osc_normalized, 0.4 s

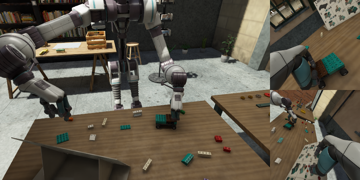R 765 -428 316, 0 0 -100, 52 86 0, 26, tips 22 26 153, 22 90 155, 9 54 92. L 645 164 58, 1 0 -100, -93 36 -1, 4, tips 24 -37 131, 28 -67 133, 9 -54 93. Base. Camera 1313 -267 723, -83 23 -52, 27 96 -1

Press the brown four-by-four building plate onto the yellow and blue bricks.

[0.000, 0.000, 0.000, 0.000, 0.000, 0.000, 0.57, 0.000, 0.000, 0.000, 0.000, 0.000, 0.000, 0.000, 0.000, 0.000, -0.001, -0.001, -0.009, 0.000, 0.000, 0.000, 1.00, 0.011, -0.125, -0.051, 0.021, 0.091, -0.060, 0.000, 0.004, -0.032, 0.000, 0.000, 0.000]
